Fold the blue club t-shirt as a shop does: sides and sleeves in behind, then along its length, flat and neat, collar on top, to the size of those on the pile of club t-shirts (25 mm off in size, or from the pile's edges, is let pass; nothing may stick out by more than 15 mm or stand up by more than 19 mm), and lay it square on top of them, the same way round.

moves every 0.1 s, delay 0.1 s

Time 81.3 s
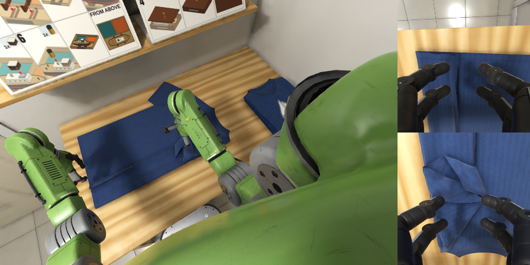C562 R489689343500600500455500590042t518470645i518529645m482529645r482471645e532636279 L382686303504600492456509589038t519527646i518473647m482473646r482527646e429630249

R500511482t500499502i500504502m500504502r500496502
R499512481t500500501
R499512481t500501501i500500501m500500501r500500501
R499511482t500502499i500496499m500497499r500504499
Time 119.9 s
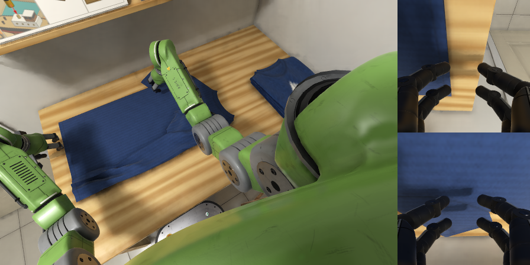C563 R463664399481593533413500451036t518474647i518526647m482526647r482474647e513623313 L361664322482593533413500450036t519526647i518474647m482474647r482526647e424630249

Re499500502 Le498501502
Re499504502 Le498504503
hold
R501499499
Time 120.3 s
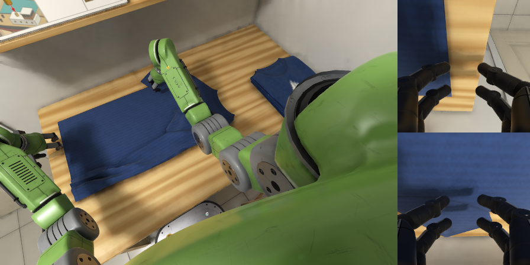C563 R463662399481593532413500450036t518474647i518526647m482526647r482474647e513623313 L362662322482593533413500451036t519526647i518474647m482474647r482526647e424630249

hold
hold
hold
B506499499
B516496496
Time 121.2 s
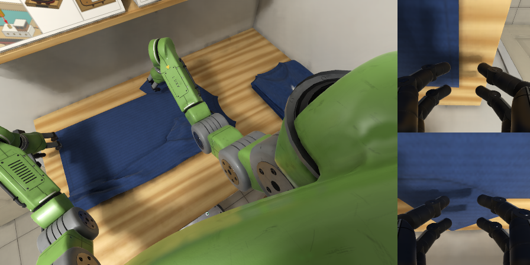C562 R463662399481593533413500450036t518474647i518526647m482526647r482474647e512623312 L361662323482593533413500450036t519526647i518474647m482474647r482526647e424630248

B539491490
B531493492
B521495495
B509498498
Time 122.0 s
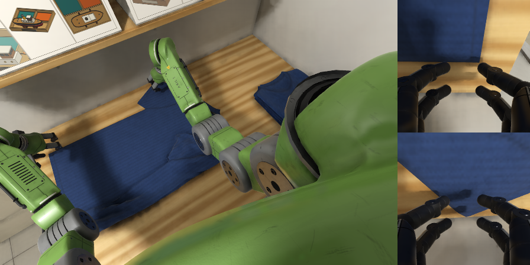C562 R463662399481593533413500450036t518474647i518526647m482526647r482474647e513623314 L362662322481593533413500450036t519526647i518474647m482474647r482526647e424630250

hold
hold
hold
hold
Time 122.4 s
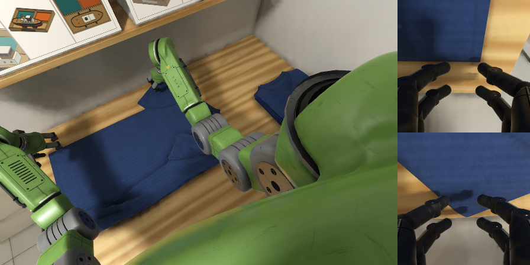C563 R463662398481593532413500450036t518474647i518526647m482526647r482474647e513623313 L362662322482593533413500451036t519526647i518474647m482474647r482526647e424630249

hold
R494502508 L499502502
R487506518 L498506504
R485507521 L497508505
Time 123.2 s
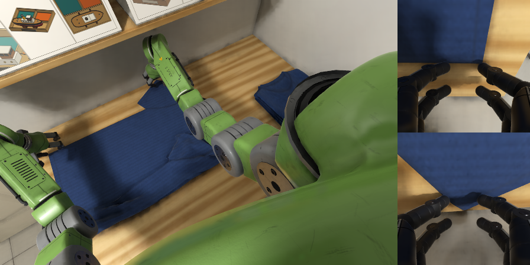C563 R456667409482593532413500450036t518474647i518526647m482526647r482474647e507615321 L360667324482593533413500451036t519526647i518474647m482474647r482526647e424630250

R496505505 L500505501
R498506503 L500505501
R499504502 L500504500
R501504500 L501504500
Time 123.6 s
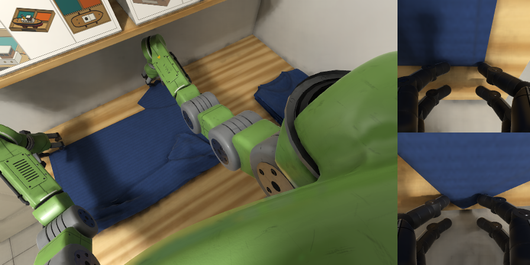C563 R454669412482593532413500450036t518474647i518526647m482526647r482474647e505612325 L360669325482593533413500451036t519526647i518474647m482474647r482526647e423630250

R501504499 L501504499
L501502499
hold
hold
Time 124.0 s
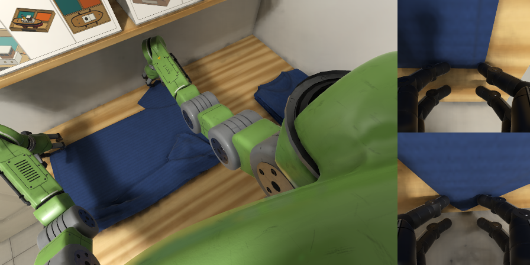C563 R454670412481593532413500450036t518474647i518526647m482526647r482474647e505612325 L359670325481593533413500450036t519526647i518474647m482474647r482526647e423630250

Rt500502500i500498500m500497500r500502500 L502501500t500498500i500502500m500502500r500498500
Rt500507498i500491498m500491498r500509498 Lt500494499i500509498m500509498r500491498
Rt500516494i500478492m500478492r500522492 L503501501t500484495i500523492m500523492r500478492
Rt500525490i500466485m500467485r500534485 L504501501t500475490i500535484m500534484r500466484
Rt500525489i500467483m500468483r500533483 L503500501t500475488i500533482m500533482r500467482
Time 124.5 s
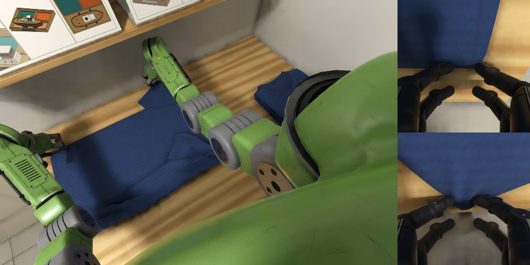C563 R454671412481593532413500450027t518478646i518521646m482521645r482479646e505612325 L360670326481593533413500450027t519522646i518479646m482479646r482521646e424630251

Rt500516494i500480490m500480490r500521490 L503498501t500485494i500519491m500519491r500481491
Rt500511496i500487495m500484494r500516493 L503498500t500488496i500515495m500515495r500485495
Rt500509497i500489497m500486495r500514495 L503499500t500487495i500516493m500516493r500484493
Rt500509497m500487495r500513495 L503500501t500486494
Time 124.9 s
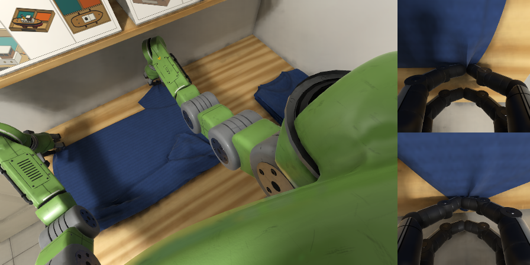C563 R454671412481593532413500450000t518493642i518503640m482506641r482495641e505612325 L361671326482593533413500450000t518510643i518495641m482495641r482505641e424630250

Rt500510496i500488495m500485493r500515493 L503500501m500517492r500483492
Rt500511495i500487494 L503500501i500516493
Rt500514494i500484492m500481491r500518491 L503499501t500483492i500520490m500521489r500479489
Rt500516492i500481489m500478488r500521488 L503499500t500478488i500526484m500527483r500473483
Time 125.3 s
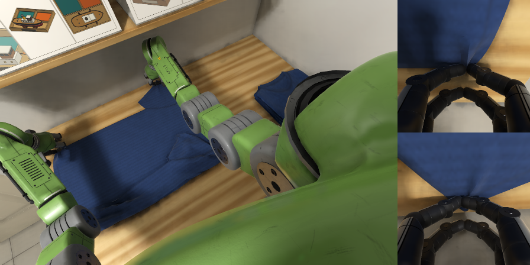C563 R454671412481593532413500450000t518493644i518503641m482506642r482495642e505612325 L362671327482593533413500450000t518510644i518495642m482495642r482505642e425630251

Ri500480489r500522488 L503500500t500477487i500526483m500528482
Rt500515492i500481490m500480489r500521488 Lt500478488i500526484m500527483r500474484
Rt500514493i500484492m500482491r500519490 Lt500479489i500524486m500525485r500475485
Rt500516491i500480489m500478488r500522487 Lt500477488i500526484m500527483r500473483
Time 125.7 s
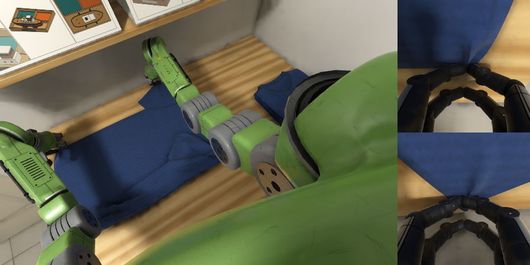C563 R454671412481593532413500450000t518493644i518503642m482505643r482495643e505612325 L363671327482593533413500451000t518509645i518495642m482495643r482505642e425631251

Rt500522487i500473482m500471481r500529481 Lt500476486i500528482m500529481r500471481
Rt500523486i500472481m500470480r500530480
Rm500470480 Lt500475485i500529481m500530480r500470480
Rr500530480
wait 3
R501497498 L500498499
R502494497 L500496498
R502493497 L500495498
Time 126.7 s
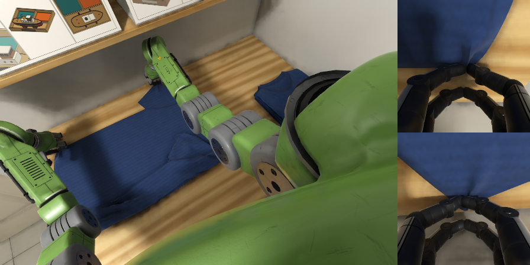C563 R454670412481593533413500450000t518494644i518503642m482505643r482495643e505612325 L363670327482593533413500450000t518509645i518496642m482495643r482505642e425630251

R502493497 L500494498
R503492496 L500493498
R503492496t500499503i500504505m500502504r500498504 L500494497i500528482
R502493497 L500494497
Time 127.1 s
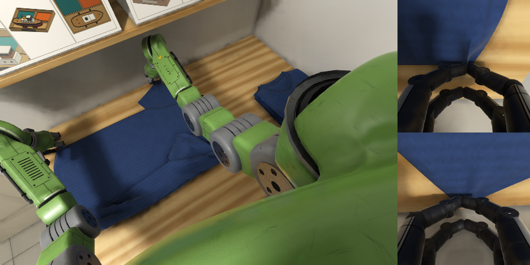C563 R455667411481593533413500450000t518494644i518503642m482505643r482495643e506613323 L363668326482593533413500451000t518509645i518497642m482495643r482505642e425630250

R502494497t500501502i500502504m500500503r500500503 L500495498
Rt500505498i500496499m500494498r500506498 L501497499
R501498499t500517491i500478488m500478487r500523487
Rt500526484i500466476m500465476r500535475
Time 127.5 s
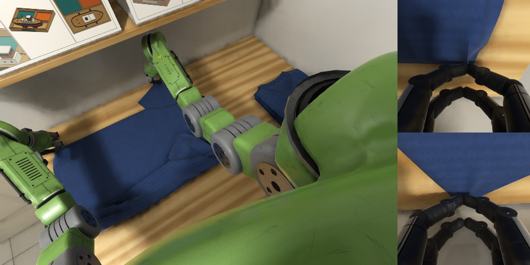C563 R455665410481593532413500450000t518494646i518505646m482506646r482495646e506614323 L363666326482593533413500450000t518509645i518497642m482495643r482505642e425630250

Rt500528481i500463472m500462472r500538471
Rt500527483i500464474m500463474r500537473
R500499499t500519488i500473482m500473482r500528482
R500500499t500506497i500490495m500490495r500511495
R499501499t500491501i500509501m500509501r500492501
R499502499t500496501i500505501m500505501r500495501
R500502498t500492501i500510501m500509501r500491501
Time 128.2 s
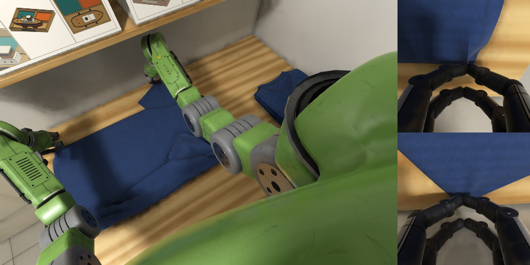C563 R455666410481593532413500450000t518493646i518506645m482507646r482494646e506614323 L363666326482593533413500450000t518509645i518497642m482495643r482505642e425630250

R500503498t500497500i500504501m500504501r500496500
R500503499t500493500i500508500m500508500r500492500
R501504499t500489500i500511500m500511500r500488500
R501505499t500485500i500516500m500515500r500484500
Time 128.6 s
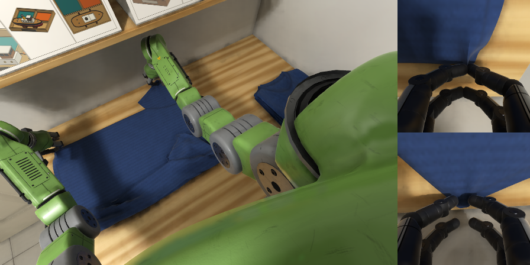C563 R454667410481593532413500450015t518484647i518515646m482516647r482485646e506614323 L363666326482593533413500450000t518509645i518497642m482495643r482505642e425630250

R501507499t500487500i500514500m500513500r500487500
R501506499t500493500
R501505499i500504500r500496500
hold
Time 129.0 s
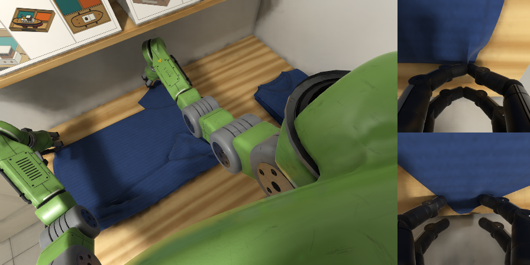C563 R454670410481593532413500450044t518470647i518530646m482530647r482470647e506614323 L363666326482593533413500450000t518509645i518498642m482495643r482505642e425630250

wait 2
Rt500501500i500501501r500501500
Rt500505499i500495499m500494499r500506499
Rt500509498i500489498m500488498r500512498
Rt500510498i500486497m500485497r500514497
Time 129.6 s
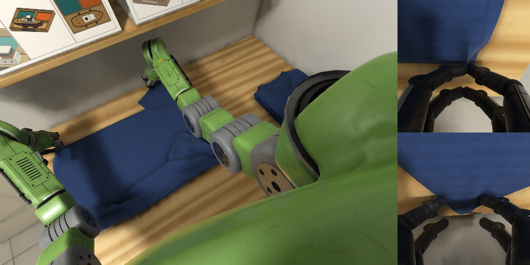C563 R454671410481593532413500450042t518471647i518529646m482530646r482471646e506614323 L363666326482593533413500450000t518509645i518498642m482495643r482505642e424630251

Rt500509498i500488497m500488497r500512497
Rt500505499i500494499m500494499r500506499
Rt500501500i500499501m500500501r500500501
Rt500498501i500503502m500504502r500496502
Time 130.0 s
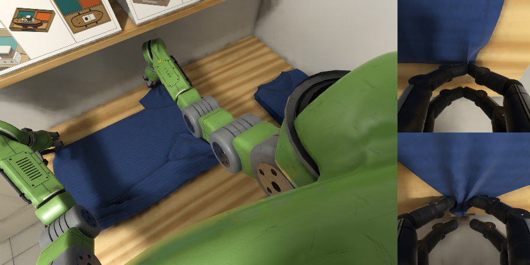C563 R455671410481593532413500450018t518482644i518516643m482515643r482485643e506614323 L363666326482593533413500450000t518509645i518498642m482495643r482505642e425630250

Rt500496502i500506502m500507502r500493502
Rt500494502i500508503m500508502r500492502
Ri500508502
Rt500495501i500507502
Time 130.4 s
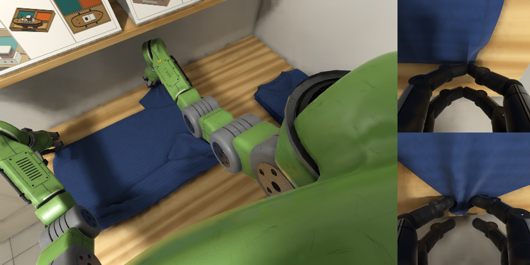C563 R454671410481593532413500450024t518479646i518519645m482521646r482479646e506614323 L363666326482593533413500450000t518509645i518498642m482495643r482505642e424630251

Rt500499501i500502501m500499500r500501500
Rt500504499i500495499m500494498r500507498
Rt500509497i500488497m500487496r500513496
Rt500511496i500484495m500485495r500515495
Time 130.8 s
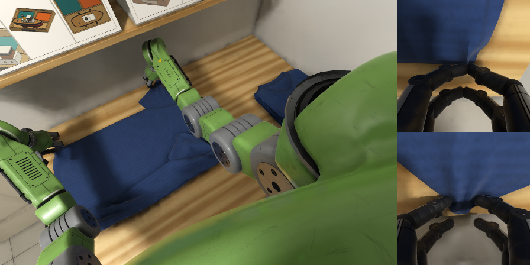C563 R454671410481593532413500450026t518478646i518520645m482520645r482480645e506614323 L363666326482593533413500450000t518509645i518498642m482495643r482505642e424630251

Rt500507499i500490498m500491498r500509498
Ri500497500m500497500r500503500
Rt500500502i500501502m500502502r500498502
Rt500498501i500503502m500504502r500496502
Rt500498501i500503502m500503502r500496502
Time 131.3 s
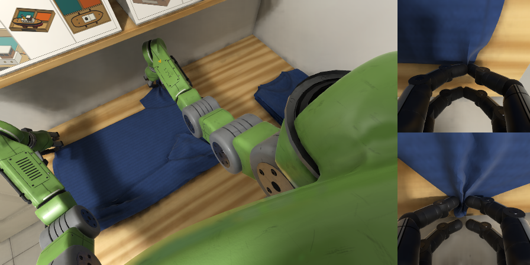C563 R455671410481593532413500450007t518487644i518510643m482510643r482490643e506614323 L363666326482593533413500451000t518509645i518498642m482495643r482505642e425630250

Rt500497501i500505502m500504502r500496502
Ri500502501m500502501r500498501
Rt500502500i500497500m500496499r500505499
Rt500508497i500489496m500488495r500512495
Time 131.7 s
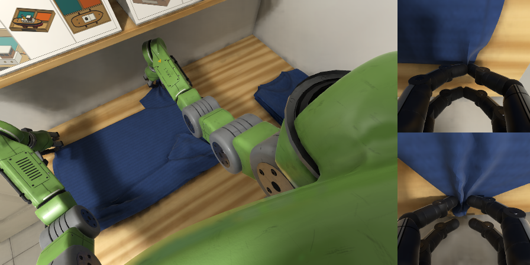C563 R454671410481593532413500450011t518485645i518512645m482514645r482486645e506614323 L363666326482593533413500450000t518509645i518498642m482495643r482505642e424630251

Rt500514494i500481491m500479490r500521490
Rt500521490i500472483m500472484r500528484
Ri500474485m500476487
Rt500522488i500470481m500473483r500527483
Rt500522487i500469480m500472482r500528482
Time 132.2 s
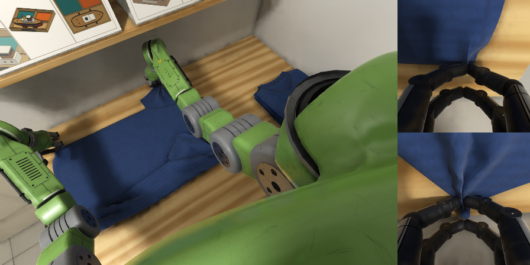C563 R454671410481593532413500450000t518490644i518507643m482505642r482495642e506614323 L363666326482593533413500450000t518509645i518498642m482495643r482505642e424630251

Rt500523487i500468479
hold
Rm500472481
Rr500529481
hold
hold
Rm500471481
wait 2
R501495498
R502490497501500500500 L501498499
R503488496
R505488493501500501500 L501497498
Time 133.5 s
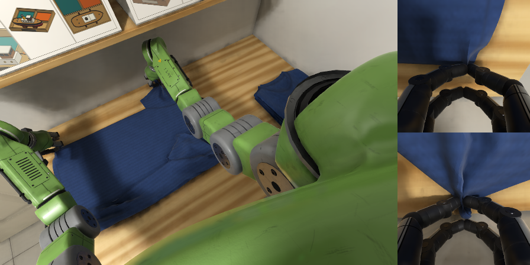C563 R455669409481593533413500451000t518490644i518506643m482505642r482495642e506615322 L363666326482593533413500451000t518509645i518498642m482495643r482505642e425630250

R505487492 L501497498
R506487490 L501497498
R507487488502500501500 L501496498
R509488486503500502500 L502496497501500501500
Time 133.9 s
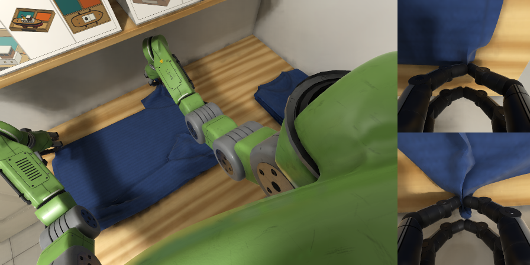C563 R457664406481592534413500451000t518490644i518506643m482505642r482495642e508618319 L363666325482593533413500451000t518509645i518498642m482495643r482505642e425630250

R511488483503500502500 L503495496
R512487479503500502500 L504494495
R514487477503500502500 L504494494501500501500
R515486476503500501500 L504494493
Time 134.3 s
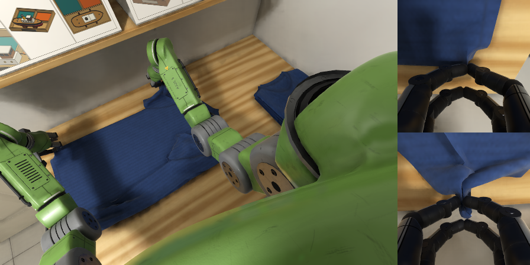C563 R461658399478589539413500451000t518490644i518506643m482505642r482495642e513624311 L364664324481592534413500450000t518509645i518498642m482495643r482505642e426631249

R515486475503500501500 L505493493
R514485475503500502500 L505493492501500500500
R515483475 L505491491
R515480475 L507490489
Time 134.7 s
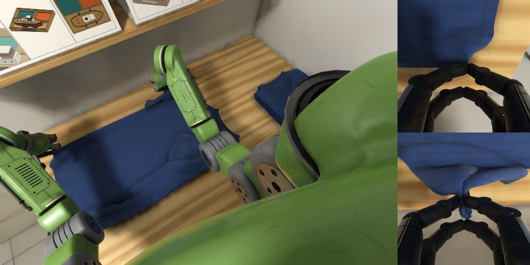C563 R467652388475587543413500451000t518490644i518506643m482505642r482495642e519630301 L365661321480591535413500451000t518509645i518498642m482495643r482505642e427632247

R515477475 L508488487
R516476474 L509488484
R516476473 L509487483
R516478474 L509488483
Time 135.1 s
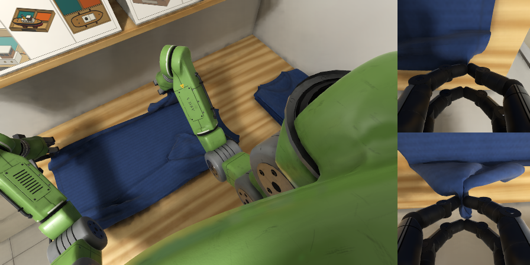C563 R473642377475586544413500451000t518490644i518506643m482505642r482495642e522631295 L368656316480591536413500451000t518509645i518497642m482495643r482505642e430633244

R516483474 L510490483
R515489475 L510494484
R515496475499499499500 L509498485
R515502476498499498500 L508500486499500500500
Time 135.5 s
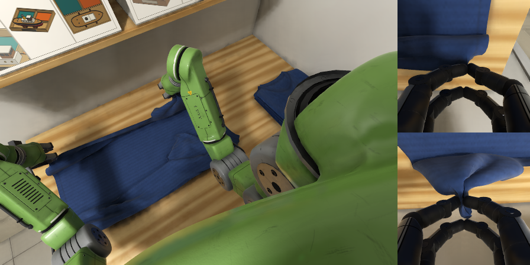C562 R480635366475586544413500451000t518490644i518506643m482505642r482495642e526631289 L372652309480591536413500451000t518509645i518497642m482495643r482505642e433634240

R514506476497500498500 L508503487
R514508477 L508504487499500499500
R513509478498500499500 L507505487
R513510478497500498500 L507505488499500500500
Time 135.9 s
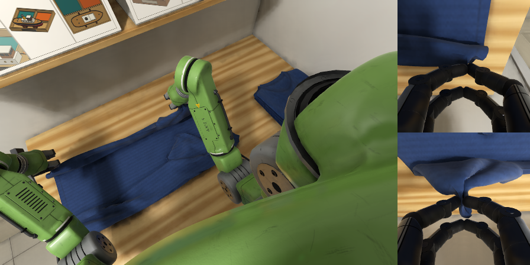C562 R486637355476588542413500450000t518490644i518506643m482505642r482495642e531633280 L376653303480592535413500451000t518509645i518497642m482495643r482505642e436635235

R513511479 L507505490
R512512480498500499500 L506505491
R511514481497500499500 L505506490
R511515482497500499500 L505507490499500499500
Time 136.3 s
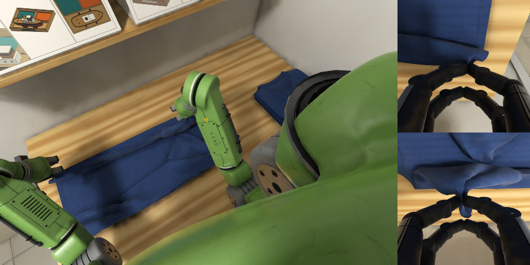C562 R491642346478589539413500450000t518490644i518506643m482505642r482495642e537634271 L378656298480592534413500451000t518509645i518497642m482495643r482505642e440637232

R512517482498500498500 L505507491
R511518482498500498500 L505507492
R510519483498500499500 L505508492
R510520484498500499500 L505509493
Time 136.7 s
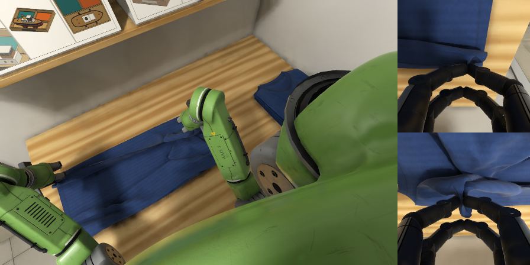C562 R495649338480591536413500450000t518490644i518506643m482505642r482495642e542636263 L380659295481592533413500451000t518509645i518498642m482495643r482505642e443638229

R510521485498500499500 L504509494
R509521486498500499500 L503509494499500500500
R505513491 L502506496
hold
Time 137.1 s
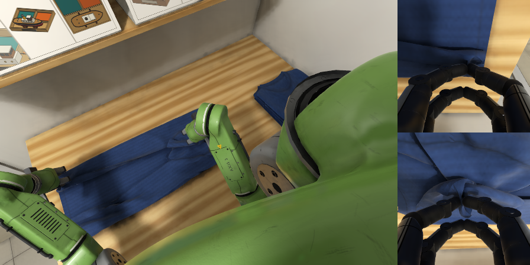C562 R499658332481592533413500450000t518490644i518506643m482505642r482495642e548636254 L381663292481593533413500451000t518509645i518498642m482495643r482505642e445639226

R501500499
hold
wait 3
R499498501 L500499500
R494492511 L497497504
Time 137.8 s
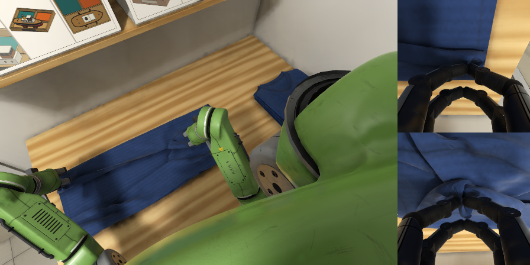C562 R500660331481593533413500450000t518490644i518506643m482505642r482495642e549636253 L381664292481593532413500451000t518509645i518498642m482495643r482505642e446639226

R488485520 L495495508
R486483524 L494496510
R487484523 L494496510
R489486520 L495497508
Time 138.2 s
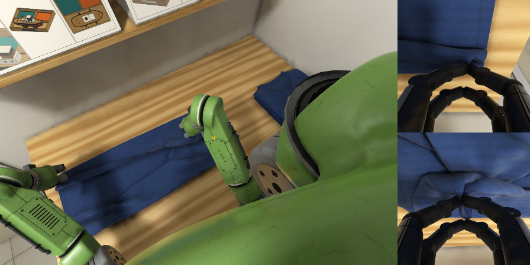C562 R495654339481593533413500450000t518490644i518506643m482505642r482495642e542637263 L379663295481593532413500451000t518509645i518498642m482495643r482505642e443638229

R491487516 L496496506
R493490513 L497497505
R494492511 L497498504
R495494508 L498499503
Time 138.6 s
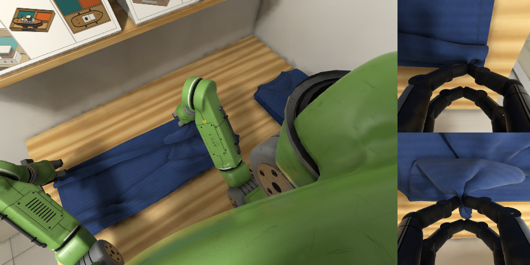C562 R491649346481593533413500450000t518490644i518506643m482505642r482495642e536635272 L377662298481593532413500451000t518509645i518497642m482495643r482505642e440638231

R497497504 L499499501
R500499501 L500499500
R501501499 L500500499
R502503497 L501501498
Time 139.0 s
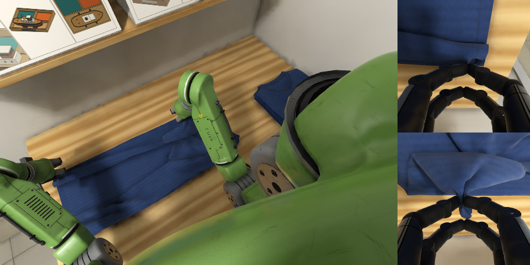C563 R490648349481593533413500450000t518490644i518506643m482505642r482495642e535635275 L377661299481593532413500451000t518509645i518497642m482495643r482505642e439637232

R503505496 L501502498
R503508495 L502503498
R504509494 L502504497
R505512491 L502504496
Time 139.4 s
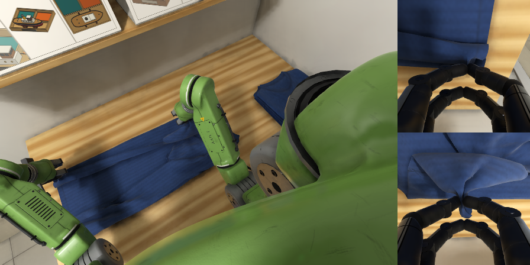C562 R490650348481593533413500450000t518490644i518506643m482505642r482495642e536636273 L377662299481593532413500451000t518509645i518498642m482495643r482505642e440638232

R506513489 L502505495
R508516487 L503506494
R509518485 L504506493
R511520482 L505507492
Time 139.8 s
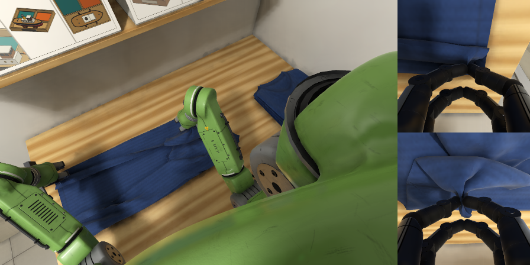C562 R493656343481593533413500450000t518490644i518506643m482505642r482495642e540637267 L378665297482593532413500451000t518509645i518498642m482495643r482505642e442638230

R511520482 L505507492
R507513488 L503504495
hold
L501500499
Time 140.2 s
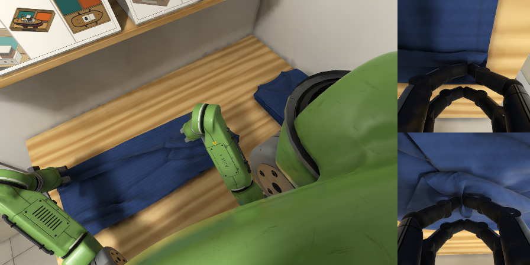C562 R496664337481593533413500450000t518490644i518506643m482505642r482495642e546638257 L379668294481593532413500451000t518509645i518498642m482495643r482505642e444639227

hold
hold
hold
R497486506 L499494502
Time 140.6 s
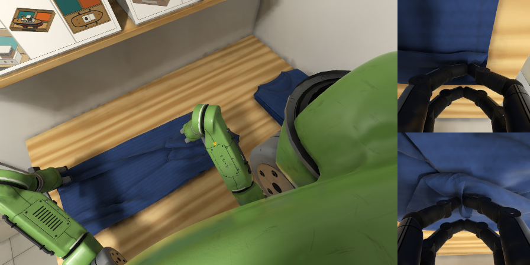C562 R496664337481593533413500450000t518490644i518506643m482505642r482495642e546638257 L379668294481593532413500451000t518509645i518498642m482495643r482505642e445639227

R493473513502500501500 L498489505
R491469516 L498488507
R491471516502500501500 L497489507
R490473517502500501500 L497489507
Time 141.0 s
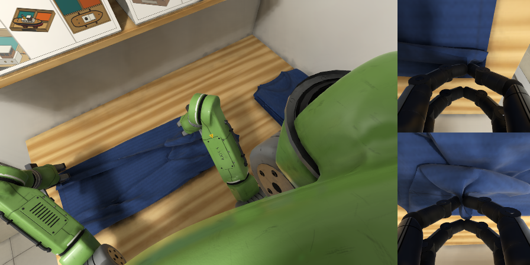C562 R494655342480592534413500450000t518490644i518506643m482505642r482495642e541638264 L378664296481593532413500451000t518509645i518498642m482495643r482505642e442639229

R490475517502500501500 L498490507
R490478517502500502500 L497490507
R490481517502500502500 L496492507
R490484518503500501500 L496493507501500500500
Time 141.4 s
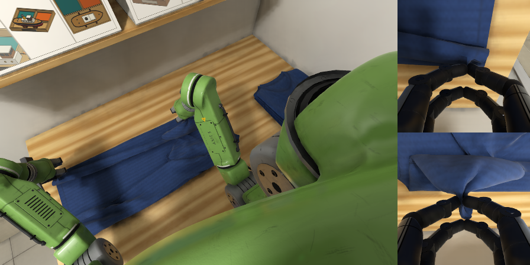C562 R489645349479590537413500450000t518490644i518506643m482505642r482495642e535635275 L377660299481593532413500451000t518509645i518498642m482495643r482505642e439637232

R489486518503500501500 L496493507
R489486519503500502500 L497494508
R489487519 L496494508501500501500
R489488520502500502500 L496494508
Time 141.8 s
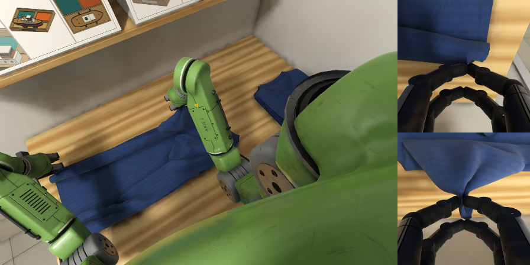C562 R484638358477589540413500450000t518490644i518506643m482505642r482495642e530633283 L375658303482593533413500451000t518509645i518498642m482495643r482505642e436636235

R488489520503500502500 L496495508501500501500
R487491520503500502500 L495495509
R487491521503500502500 L495496509501500501500
R487494521503500501500 L495497509
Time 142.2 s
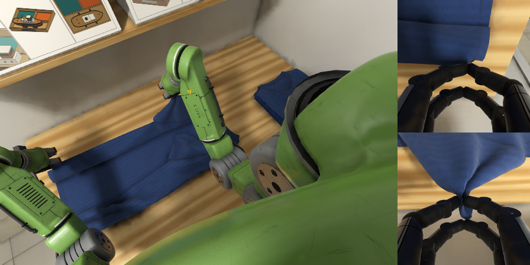C562 R479634367475587543413500450000t518490644i518506643m482505642r482495642e525631291 L373656307480592534413500451000t518509645i518498642m482495643r482505642e434635238

R488496520503500501500 L495497508501499500500
R493498512 L497498505
L500499501501500500500
L502499499
